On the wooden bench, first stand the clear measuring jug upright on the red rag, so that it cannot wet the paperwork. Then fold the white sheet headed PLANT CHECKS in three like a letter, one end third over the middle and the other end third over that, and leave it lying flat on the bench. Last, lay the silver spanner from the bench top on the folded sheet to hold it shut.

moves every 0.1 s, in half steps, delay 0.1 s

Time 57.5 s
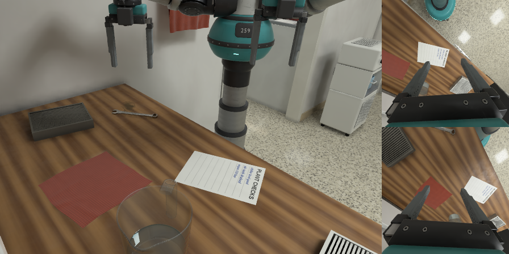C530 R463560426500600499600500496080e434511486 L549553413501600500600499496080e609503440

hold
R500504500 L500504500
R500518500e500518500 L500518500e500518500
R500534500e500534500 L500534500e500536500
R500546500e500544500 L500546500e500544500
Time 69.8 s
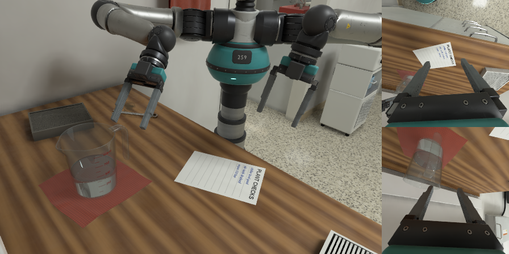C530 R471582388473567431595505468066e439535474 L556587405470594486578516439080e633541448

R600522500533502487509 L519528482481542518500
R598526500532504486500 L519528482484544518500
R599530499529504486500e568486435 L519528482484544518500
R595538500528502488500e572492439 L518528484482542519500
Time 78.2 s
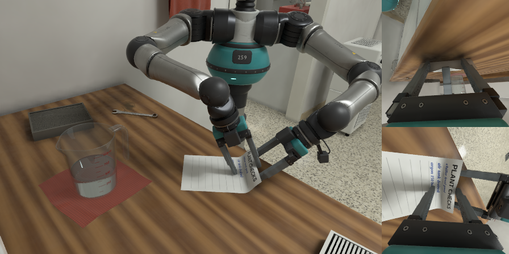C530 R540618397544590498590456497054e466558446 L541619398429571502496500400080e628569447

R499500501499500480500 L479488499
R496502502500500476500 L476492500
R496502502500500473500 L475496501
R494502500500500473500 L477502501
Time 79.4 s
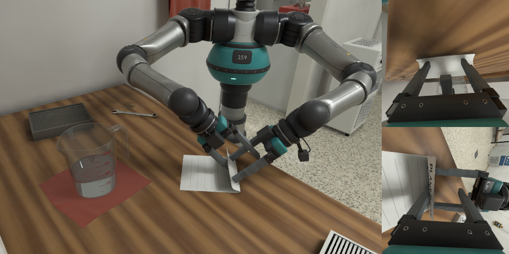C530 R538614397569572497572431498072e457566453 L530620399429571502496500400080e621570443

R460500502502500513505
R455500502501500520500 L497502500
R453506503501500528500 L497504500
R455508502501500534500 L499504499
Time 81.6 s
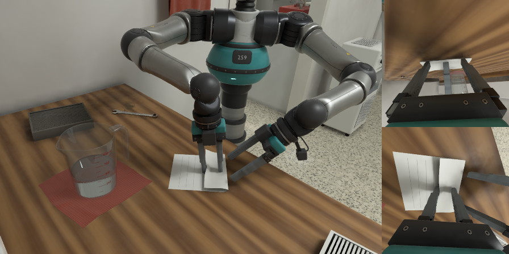C530 R517621398512599500599488496031e463552447 L529618399429571502497500400080e620570443

R494500500500500524500 L470496524500504500500
R490498499501500517500 L468498523
R493502499500500511500 L478506515
R499506499499500507500 L493516505e496500499
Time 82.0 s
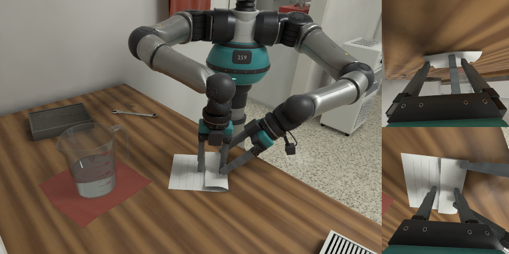C530 R515622398496600500600504496045e470550444 L522618404429571504495500400080e618570442

L501516501
R500506500 L500508500
R500508500501500501500 L500506500
hold
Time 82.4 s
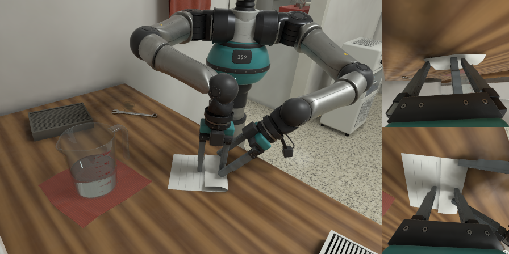C530 R515621398494600500600506496045e470550443 L522621404429571504495500400080e618570442

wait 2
L501502499
L501504499
L500508500
L499508499
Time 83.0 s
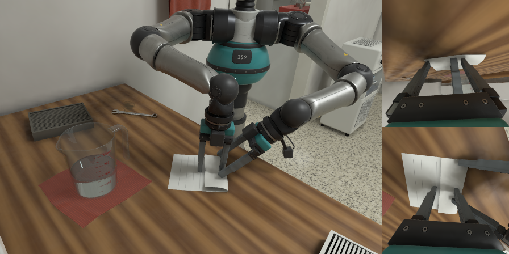C530 R515621398494600500600506497045e471550443 L522621404429571504495500400080e618571442

L500508500
L500510500
hold
hold
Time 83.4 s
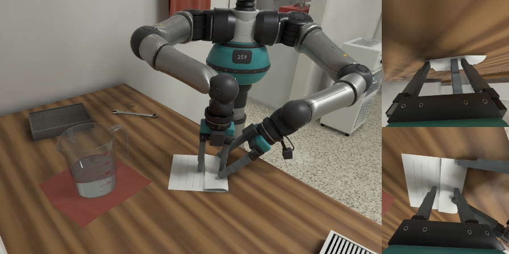C530 R515621398494600500600506496045e471550443 L522622404429570504495500400080e618571442

hold
L500492497
L500478489
L497478456
L497494432
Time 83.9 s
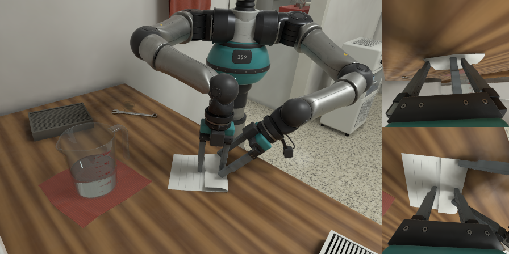C530 R515621398494600500600506497045e471550443 L522619402429571504495500400080e616570441

L496508448
L498516476
L500520492
L500520497500500500500
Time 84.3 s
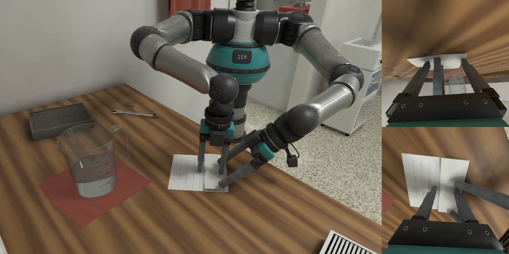C530 R515621398494600500600506497045e471550443 L522621393429571504494500400080e610572439

L500514497
L501508499
L504492498
L511476500
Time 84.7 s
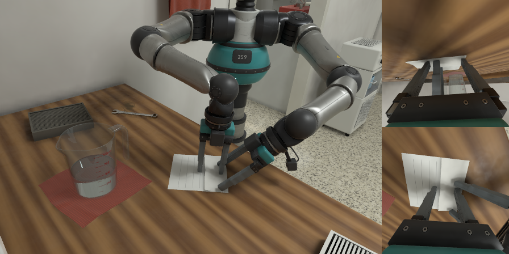C530 R515621398494600500600506496045e471550443 L521622393429570504494500400080e609572440

L547468502e544478508
L585476508e570484521
L604478508500498500500e579486529
L602480510e577490538
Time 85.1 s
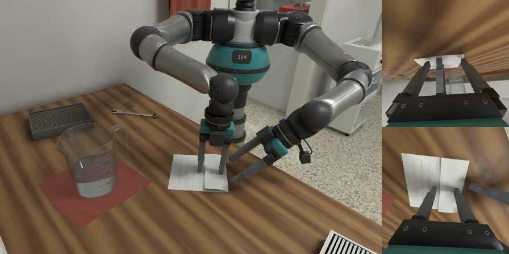C530 R515621398494600500600506496045e471550443 L535616394430571503495500400080e623568444

L601480509e567486537
L601482509
R499508501 L602482510500500500500
L595484509
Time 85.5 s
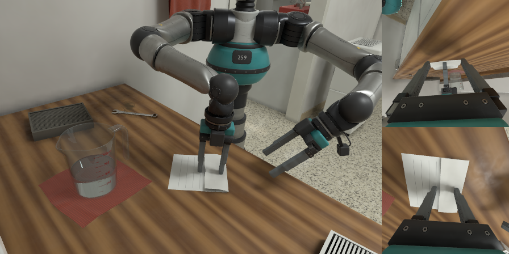C530 R515621398494600500600506496045e471550443 L557611396429571503496500400080e637565453

L558488505
L518498501
hold
hold
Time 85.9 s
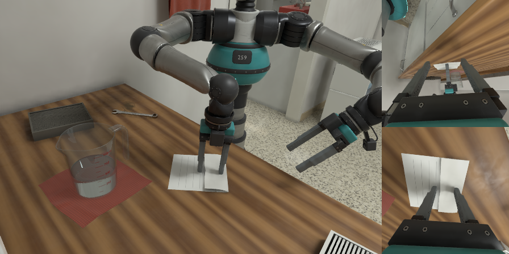C530 R515621398494600500600506496045e471550443 L568609397429571503496500400080e641565456

hold
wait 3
L497500497
hold
hold
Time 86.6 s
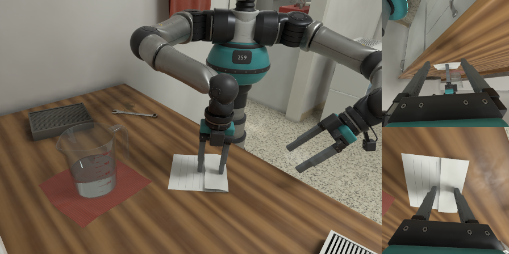C530 R515621398494600500600506496045e471550443 L567609397429571503496500400080e640565455

hold
R499506501500500489500
R500506500499504477500
R504504496499520483500
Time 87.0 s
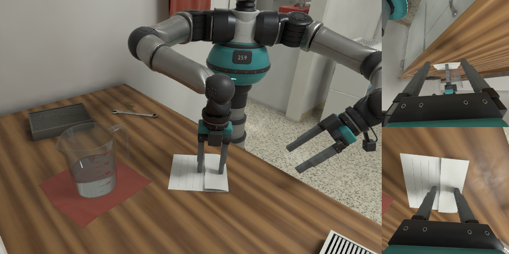C530 R515622398503600500600497495045e467551445 L567609397429571503496500400080e640565455

R511504491500538494500
R515506487501552499500
R514506485500562500500
R514506485500568500500 L500502500
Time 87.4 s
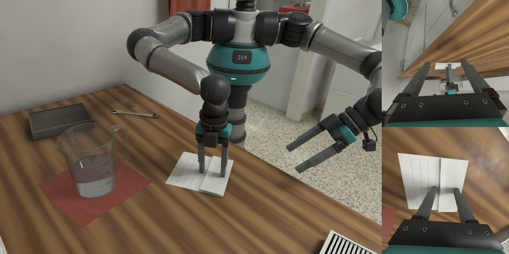C530 R517622395504600498591496460046e469552444 L567609397429571503496500400080e640565455

R513506482499576499500
R511506483499580499500
R508506486500584497500e515496492
R508506488500588497500
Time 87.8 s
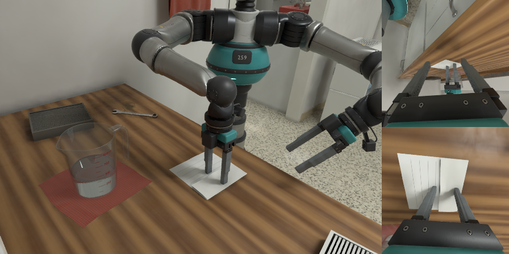C530 R519622391502600496553495415046e472551442 L567610397429571503496500400080e640565455

R507506490499592499500
R503506494500594500500 L500500500
R503506497499594501500
R503506503497594500500
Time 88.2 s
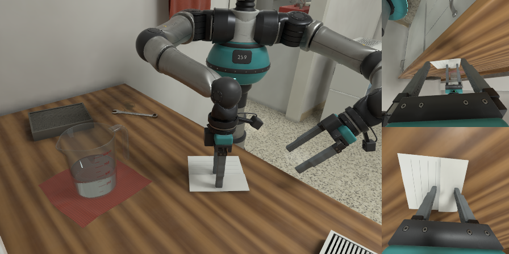C530 R520622390499600496495496400045e475551442 L567610397429571503496500400080e640565455

R505506507497592500500
R505506510500590500500
R508506512500588500500
R511506515499584501500
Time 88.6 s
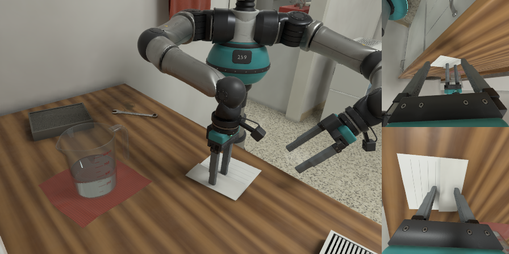C530 R521622392496600497427495431045e476551441 L567610397429571503496500400080e640565455

R512506516499578501500
R512506516500572500500
R512506516500566500500e506494497
R513506515499558501500
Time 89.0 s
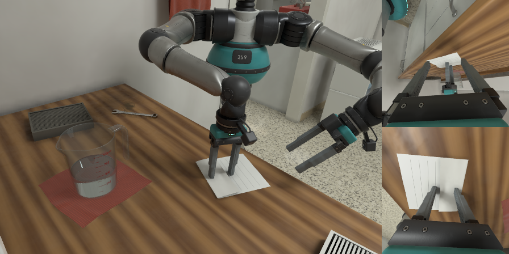C530 R523622395495600499402495479045e477550441 L567610397429571503496500400080e640565455

R512506514500548503500
R507506510501528501500
R504502504
R501480501
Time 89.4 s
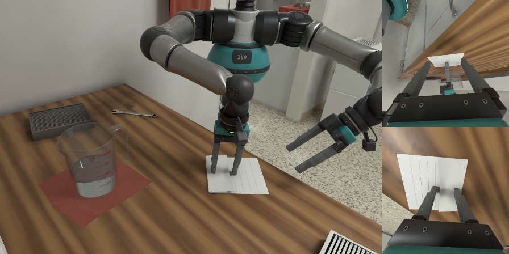C530 R524622397495600500400495502045e478549440 L567610397429571503496500400080e640565455

R506458500500500500509
R520456499
R538472500500502497517
R552488499501502496500
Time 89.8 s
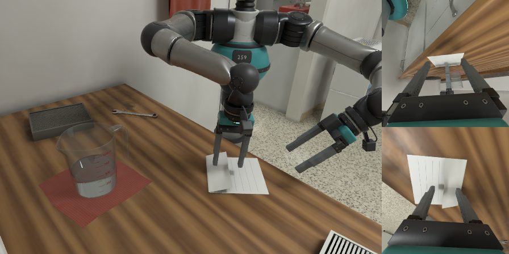C530 R529614397496600500400496502063e480546440 L567609397429571503496500400080e640565455

R561498499500502494517
R564502499500502494500
R558502499
R537500498500500497500
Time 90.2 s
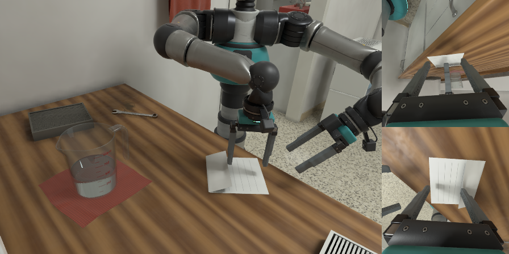C530 R541614397499600500400499503080e487547438 L567610397429571503496500400080e640565455

hold
R500500500
hold
hold
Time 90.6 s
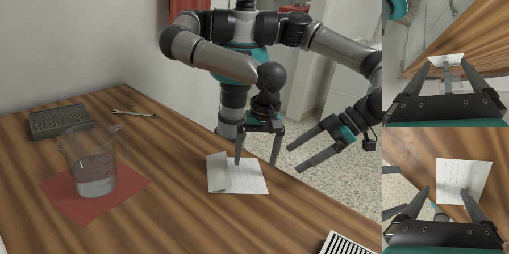C530 R544614397500600500400500503080e491547437 L567610397429571503496500400080e640565455

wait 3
R497500500
hold
R500500500
hold
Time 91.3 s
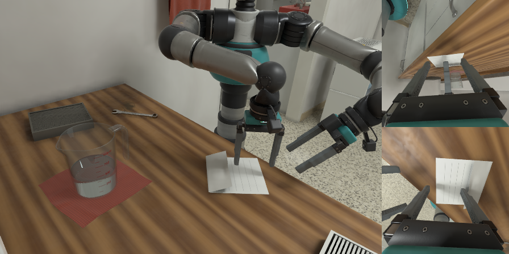C530 R544614397500600500400500503080e490547438 L567610397429571503496500400080e640565455

R500508500
R499522501500498500500
R499532501499496501500
R499534501500496503500
R500526500
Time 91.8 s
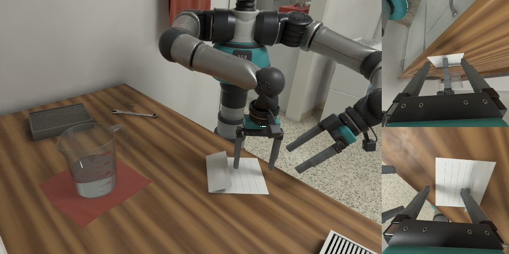C530 R543619397499600500400499502080e491550437 L567610397429571503496500400080e640565455

R500512500500498500500
hold
hold
hold
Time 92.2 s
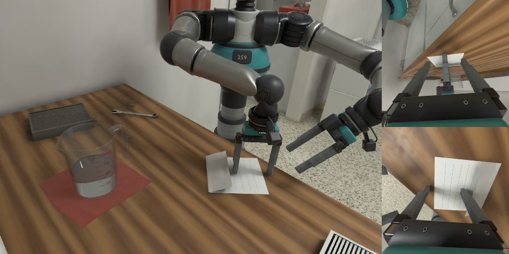C530 R543621397499600500400499500080e491551437 L567610397429571503496500400080e640565455

R500502500
R500504500
R500508500
R500510500
R500510500
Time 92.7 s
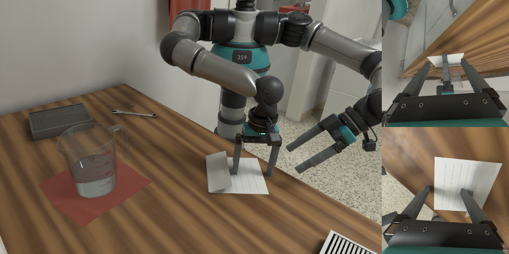C530 R543622397499600500400499500080e491551437 L567610397429571503496500400080e640565455

R500512500
hold
R500510500
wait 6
R500510500501500499500
hold
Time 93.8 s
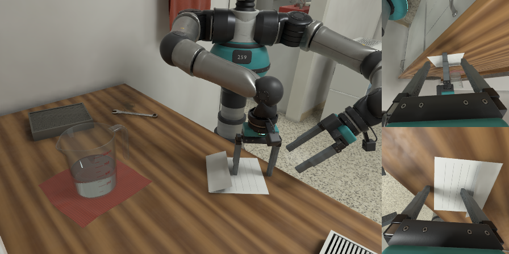C530 R543622397499600500400499500080e491551437 L567609397429571503496500400080e640565455

hold
R500508500
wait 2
R497508500500500500495
R496508499500500500490
R493508499
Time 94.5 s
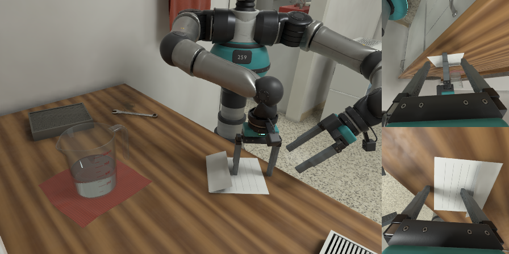C530 R543622397499600500400499500072e491551437 L567609397429571503496500400080e640565455

R492508500501500499495
R492508500501500499493
R492508500
R492508500
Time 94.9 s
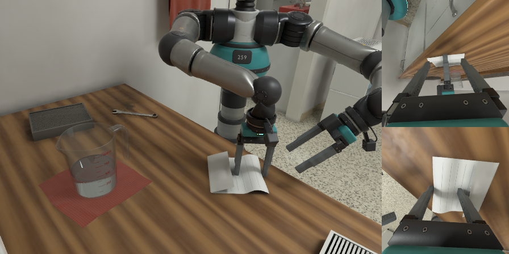C530 R542622397499600500400499500063e490551438 L567609397429571503496500400080e640565455

R492508500500500500497
hold
R497508500500502497500 L499502499
R496504502501502490500 L486514501500498500500
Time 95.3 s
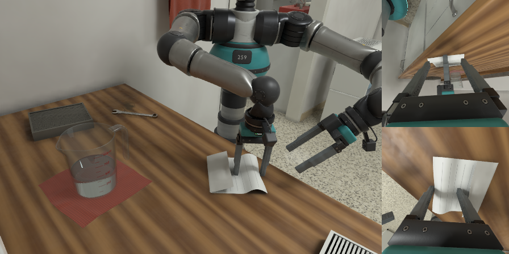C530 R541622397499600500400499500060e489551438 L567610397429571503496500400080e640565455

R496502502501500479500 L470528503500496500500
R496498502500500470500 L463534504
R496496502501500466500 L465532503500496500500
R496496502501500463500 L466530501
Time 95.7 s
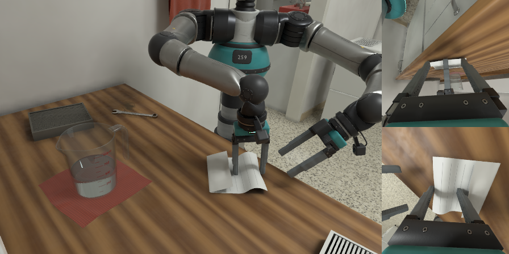C530 R541620397516599499401516500060e478553440 L561615398429571501498500400080e638568454

R494496500501500463500 L466524501500498500500e485506489
R494498500501500466500 L467518500e485500486
R494500500500500473500 L469512498e485504489
R497502500501500484500 L482506499
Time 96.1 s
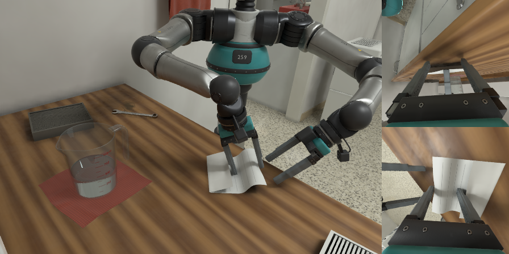C530 R540618397540592499408540500059e468558445 L554620398429571501499500400080e635569452

R497506500501500496503
hold
hold
R497508500501500499497 L499502499
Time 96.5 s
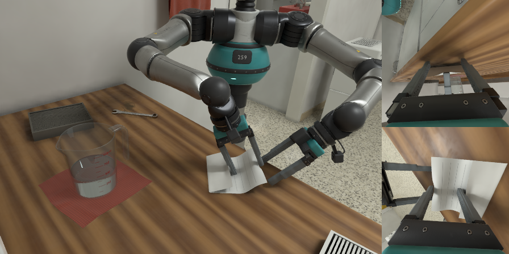C530 R540618397543590499410543500062e467558445 L552621398429571500499500400080e634570452

hold
hold
R500508500500500500503
hold
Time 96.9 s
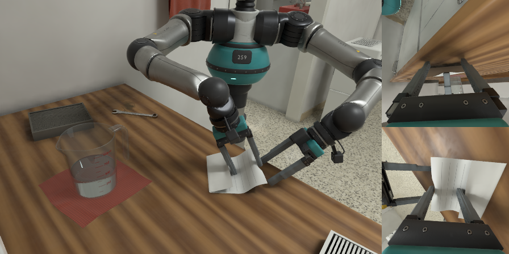C530 R540618397544590500410544501059e467558445 L552621398429571500499500400080e634570452

hold
hold
L487500499
L476502500
L466502499
